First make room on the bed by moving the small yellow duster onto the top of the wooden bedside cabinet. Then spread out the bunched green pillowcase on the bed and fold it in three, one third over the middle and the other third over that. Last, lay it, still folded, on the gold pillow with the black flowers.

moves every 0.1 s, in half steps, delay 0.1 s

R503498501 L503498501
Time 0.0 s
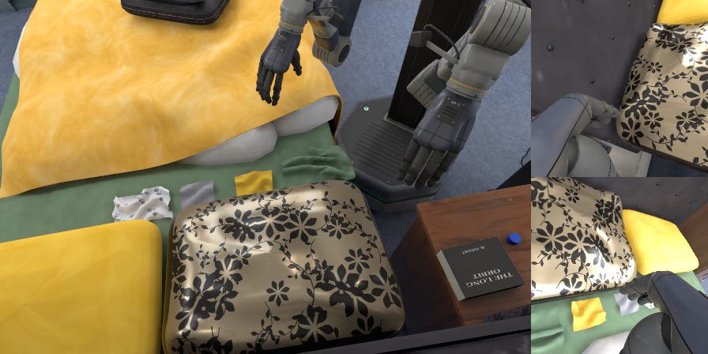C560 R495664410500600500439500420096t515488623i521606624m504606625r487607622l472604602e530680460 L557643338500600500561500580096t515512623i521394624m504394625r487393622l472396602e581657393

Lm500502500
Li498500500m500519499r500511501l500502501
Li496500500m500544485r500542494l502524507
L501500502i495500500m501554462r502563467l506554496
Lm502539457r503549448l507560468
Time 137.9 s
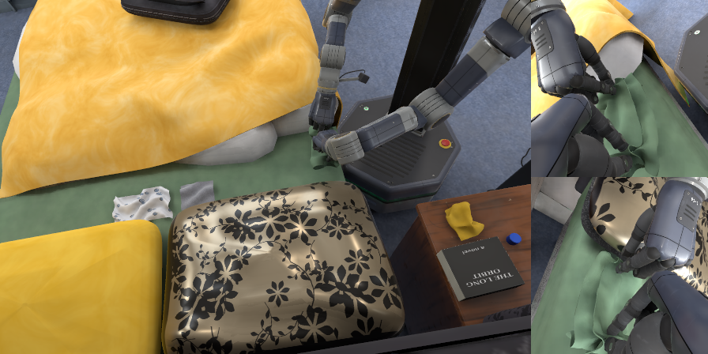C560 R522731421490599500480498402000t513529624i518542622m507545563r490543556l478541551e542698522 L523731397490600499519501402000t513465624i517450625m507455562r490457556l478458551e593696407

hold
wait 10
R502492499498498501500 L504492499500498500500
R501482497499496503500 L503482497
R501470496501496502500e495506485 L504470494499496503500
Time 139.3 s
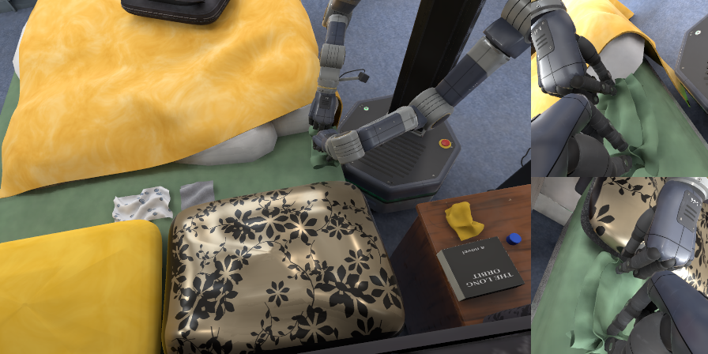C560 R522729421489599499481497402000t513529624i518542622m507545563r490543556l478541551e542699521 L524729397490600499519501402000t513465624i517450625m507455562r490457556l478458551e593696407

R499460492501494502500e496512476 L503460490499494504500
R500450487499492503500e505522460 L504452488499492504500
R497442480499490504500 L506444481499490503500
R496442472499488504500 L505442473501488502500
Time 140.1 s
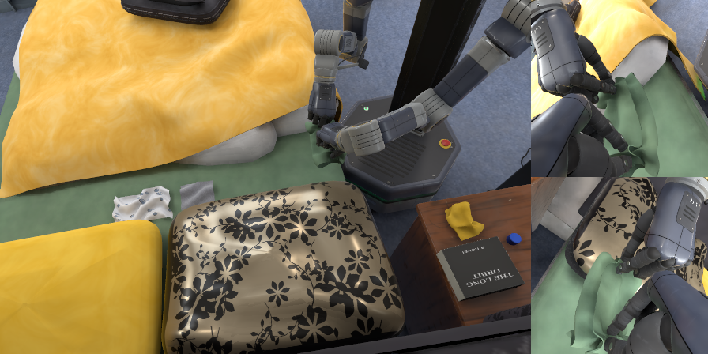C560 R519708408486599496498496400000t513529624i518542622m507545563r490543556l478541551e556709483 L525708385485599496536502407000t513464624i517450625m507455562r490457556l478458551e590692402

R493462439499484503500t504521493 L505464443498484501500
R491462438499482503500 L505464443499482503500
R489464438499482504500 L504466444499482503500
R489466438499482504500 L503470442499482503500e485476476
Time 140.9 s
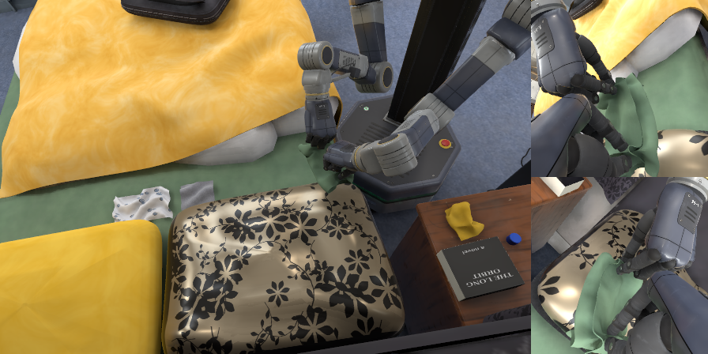C560 R514695379484598491525495403000t513529624i518542622m507545563r490543556l478541551e560695440 L526696358484598491558502419000t512464624i517451625m507455562r490457556l478458551e586683391

R487490433496482506500 L498490441496482506500
R486492431495482504500 L498492441498482505500
R484492431495482504500 L498492439497482503500
R485492433495484504500 L498492439495482504500
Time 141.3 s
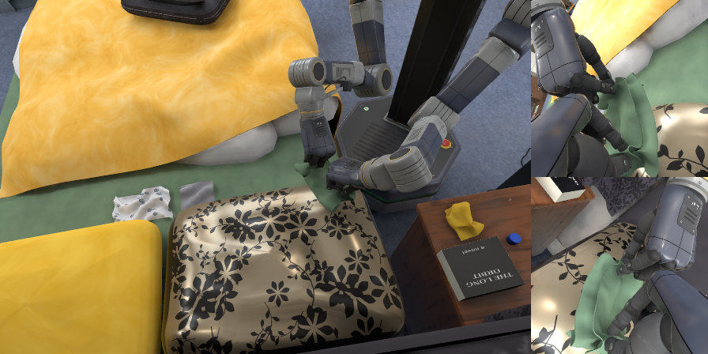C560 R511694364482597486539494408000t513529624i518542622m507545563r490543556l478541551e556688431 L525694344482598487569503428000t512464624i517451625m507455562r490457556l478458551e586679385

R487492433495484504500 L498492441496482506500
R487494433495482504500 L498494441496482506500
R487496433495482504500e474460467 L496496440495482504500
R485500433495484504500e474458469 L496500440497482503500
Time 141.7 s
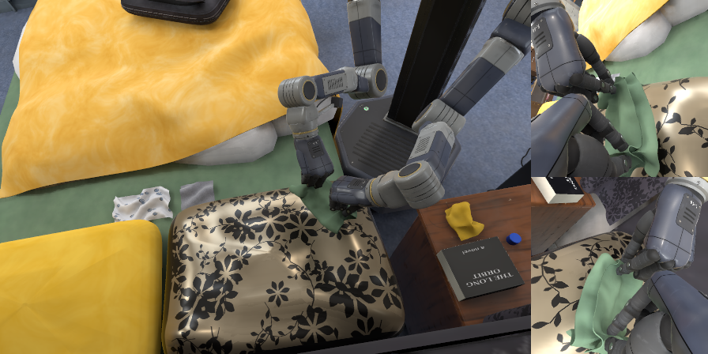C560 R508692348481597482551493414000t513529624i518542622m507545563r490543556l478541551e550680424 L524693331481597481578503438000t512464624i517451625m507455562r490457556l478458551e586676379

R485504433495486504500 L495504443497484503500
R486510435495486504500 L495508444495486504500
R488512441495488504500 L494510447495488504500
R489512451497490503500 L493512456497490503500
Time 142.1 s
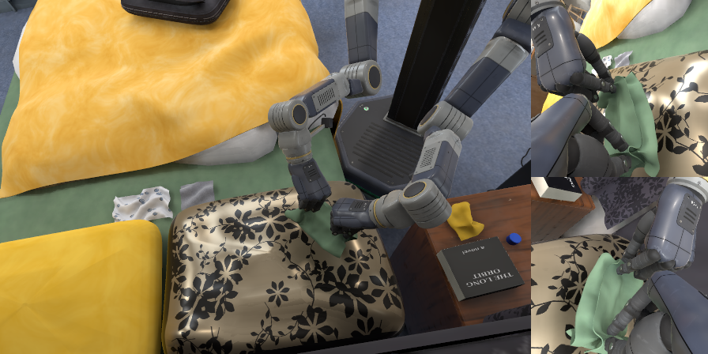C560 R505694333481596477560493420000t513529624i518542622m507545563r490543556l478541551e543671418 L523695318481596478584504446000t512464624i517451625m507455562r490457556l478458551e588671374

R492510460496492501500 L496510465497492503500
R494508472 L498506477496494501500
R496506482498498501500 L499502485498496501500
R499502492498498501500 L500500494
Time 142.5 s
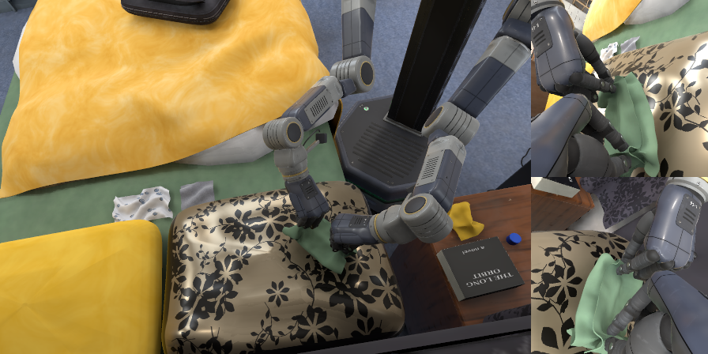C560 R503696326481595476563493423000t513529624i518542622m507545563r490543556l478541551e538666416 L522697311482595476587504450000t512464624i517451625m507455562r490457556l478458551e588668371

L500500500
hold
R501500504
hold
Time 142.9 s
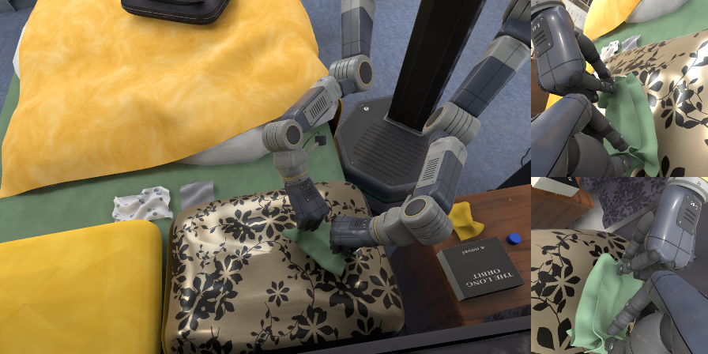C560 R503696326481595475564492423000t513529624i518542622m507545563r490543556l478541551e538666416 L522697311481595475587504451000t512464624i517451625m507455562r490457556l478458551e588668371

hold
hold
L501498504
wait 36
R501504502 L501504502
R501512502 L501508504
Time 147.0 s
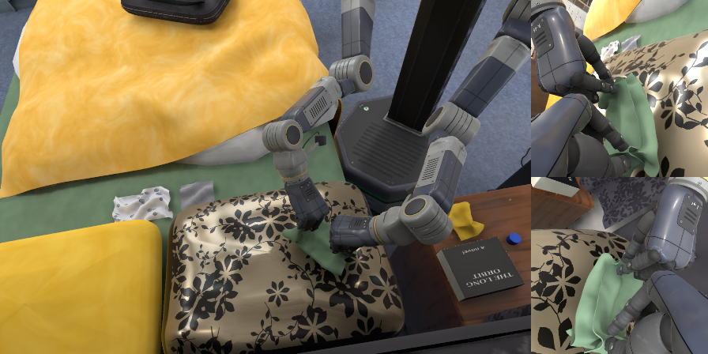C560 R503697326481595475564492423000t513529624i518542622m507545563r490543556l478541551e538666416 L522698311481595475587504450000t512464624i517451625m507455562r490457556l478458551e588668371

R501524502 L501516504
R501530502 L501522502
R498532501 L500526500
R498532501 L500524500
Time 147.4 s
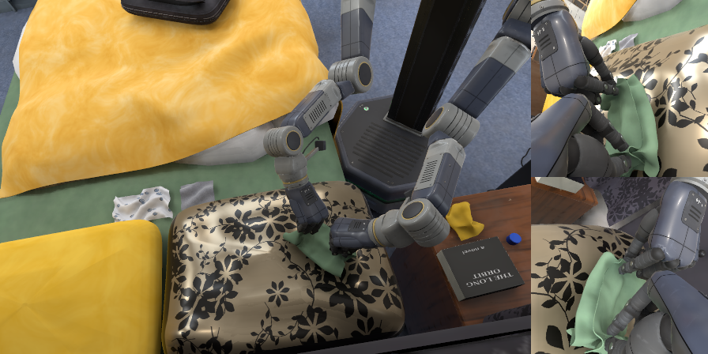C560 R503703326481595475564492423000t513529624i518542622m507545563r490543556l478541551e537668418 L522702311482595476587504450000t512464624i517451625m507455562r490457556l478458551e589670372

R498530501 L497520499
R497524499 L497516497
R497518497 L497512497
R496514495 L499514496
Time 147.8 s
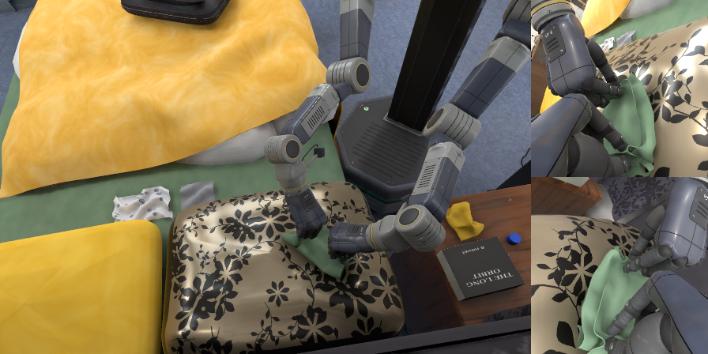C560 R502709325481595475563492423000t513529624i518542622m507545563r490543556l478541551e536669418 L521706310481595475587504450000t512464624i517451625m507455562r490457556l478458551e589670371

R497510497 L499514496
R497508499 L499516498
R498506501
R498504501
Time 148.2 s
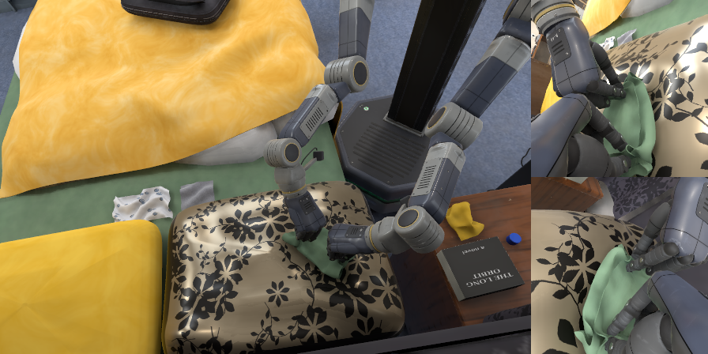C560 R502711324481595475564492423000t513529624i518542622m507545563r490543556l478541551e535668418 L520706310481595475587504451000t511464624i517451625m507455562r490457556l478458551e589669371

hold
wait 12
L500500500500500500500
hold
hold
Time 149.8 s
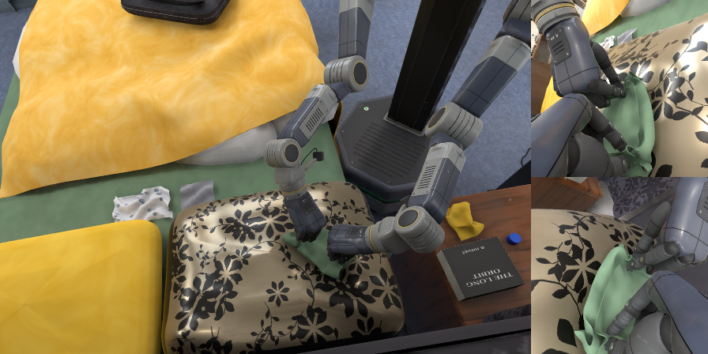C560 R502711324481595475563492423000t513529624i518542622m507545563r490543556l478541551e535668418 L520706309481595475587504451000t511464624i517451625m507455562r490457556l478458551e589669371

hold
L501502502
L501498502
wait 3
L501500502
Rt504519495i502490495m500500502r500500501l500500501 L503506501t506481493i503517492m500500502r500500501l500501501
R498502505t503513498i500503500m500499506r500498506l501499504 L503514501t505491497i501505497m500501506r500501504l501501504
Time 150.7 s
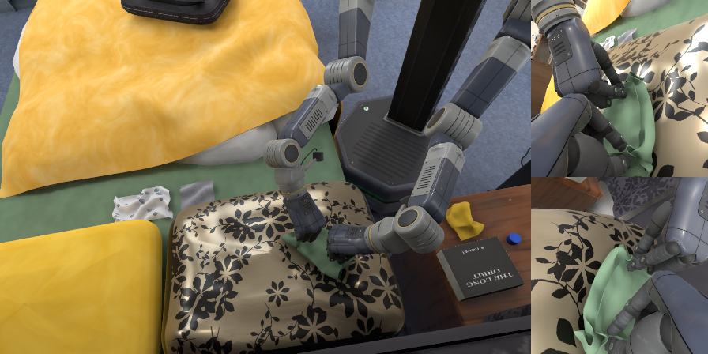C560 R502711324481595475564492423000t513529624i518542622m507545563r490543556l478541551e535668418 L520706309481595475587504451000t511464624i517451625m507455562r490457556l478458551e589669371

Rt502508500i498514503m500499510r500498505l501498507 L503516503502500499500t504499500i499494500m500501511r500502508l500501505
Rt502506500i498515502m500499508r500499507 L503514503t504501500i498492500r500501505l501502507
Rt503504500i498514502m500500505l500499504 Lt505502501i498492501
Rt502501500i497514502r500500504 Lt506504501i499492500r500500502
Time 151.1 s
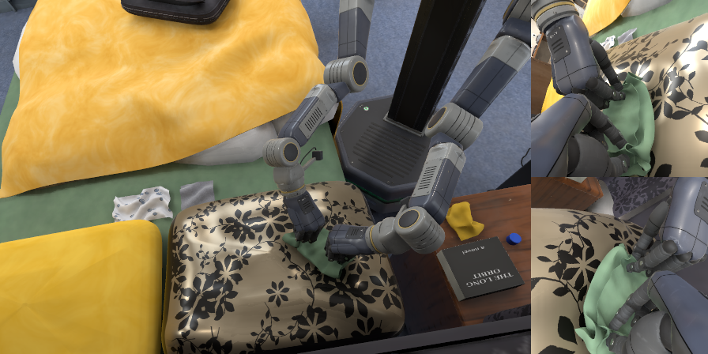C560 R501710325481595475563492423000t514535624i517551624m507543572r490541562l479539557e534668418 L521706309481595475587505451000t511463623i516445625m507456573r490459563l478460557e590669370

Rt502497500i497515502 L503512501t507506501i499492500
R501504502t501495500i497515502 L504512501t508507501i499493500r500500502
R497504503t501491501i497518502 L506512500t508511501
R498506505t501492501i498516502 L508512499t507512501r500501501
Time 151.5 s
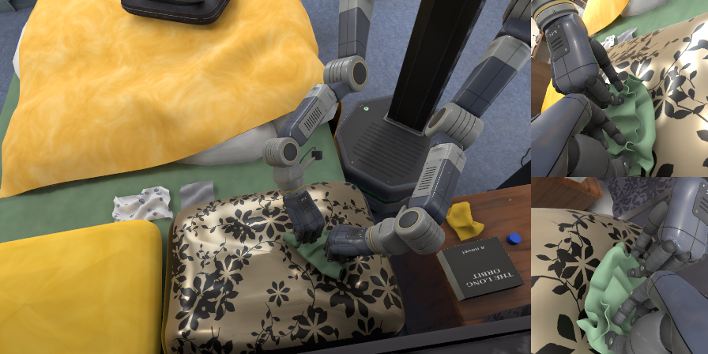C560 R501710325481595475564492423005t516533624i516562624m507544574r490541566l478539559e534668418 L521706309481595475587504451005t514466623i515435625m507456574r490459565l479461559e590669370

R498506505t500492500i498517501 L508510499t506515501i500497500r500501501
R497508503t499496500i499514501 L508510499t504514501
R497508503t499496500i499515500 L508510497t503516501i500495500
R499508503t499496500i499513500 L508510497t502514501i500496500
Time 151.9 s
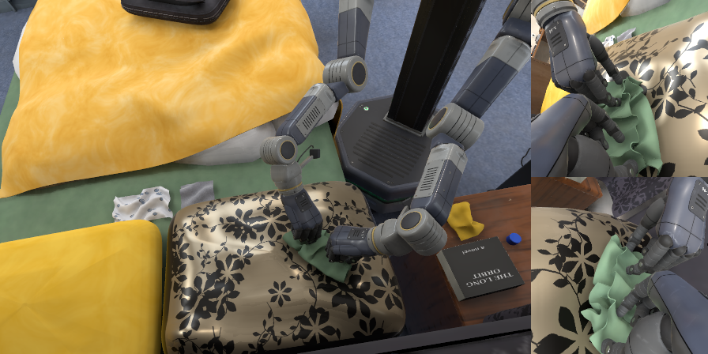C560 R499710326481595474563492423019t516524625i514574625m507544574r490541566l478539559e534668418 L522706309481595475587504451016t518475623i515432625m507456574r490460566l479461559e590669370

R499508503t500495500i500513500 L508510497t501516501i500494500
R499506503t500496500 L509510497t500513501
Ri501507500 Lt500511501
R501506502t500504499i501500500 L508510497t499507501
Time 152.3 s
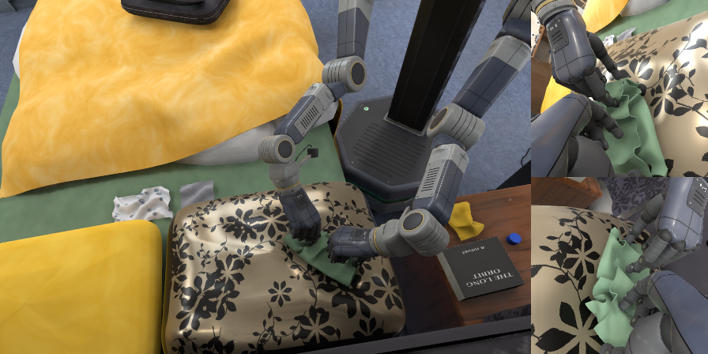C560 R499710326481595474563491423028t515520625i514583625m507544574r490541566l478539559e533668419 L523706308481595475587504451030t518486624i515426625m507456574r490460566l479461559e591669370

R501502504t500511498i501490500m500500498r500500499l501500499 L508506497t499505501
R504494505t500499500i501495501m499500500r500499500l501500500 L506498500t499503501
R506478506i501495501 L508484506t500501500
R508462510t500501500i500497500m500500501 L510468509t501499500
